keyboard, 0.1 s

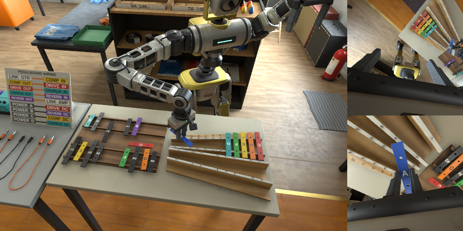R 30 740 629, 0 100 0, -75 0 -66, 21. L 437 315 750, 0 100 0, -94 0 -34, 110. Base. Camera 852, 0 70 71, 100 0 0

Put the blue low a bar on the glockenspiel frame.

R> d18 w1 e7 x21
